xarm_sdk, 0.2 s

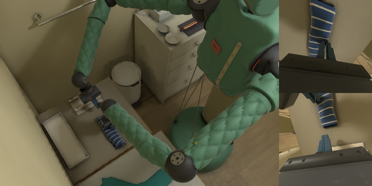R 686 -303 859, -16 41 -90, 98 1 -18, 0. L 671 -162 833, 0 0 -100, -100 0 0, 7. Base. Camera 908 455 2224, -29 -44 -85, -84 55 0
right.set_servo_cartesian([686.0, -303.5, 858.9, -168.8, -23.6, 85.8])
right.set_gripper_position(0)
left.set_servo_cartesian([671.5, -161.8, 832.9, 179.8, 0.3, -89.8])
left.set_gripper_position(57)
base.move(0.0, 0.0, 0.0)

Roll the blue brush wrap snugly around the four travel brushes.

right.set_servo_cartesian([685.9, -303.6, 858.9, -168.8, -23.6, 85.8])
right.set_gripper_position(35)
left.set_servo_cartesian([671.9, -161.5, 830.4, 179.9, 0.3, -89.8])
left.set_gripper_position(67)
base.move(0.0, 0.1, 0.0)
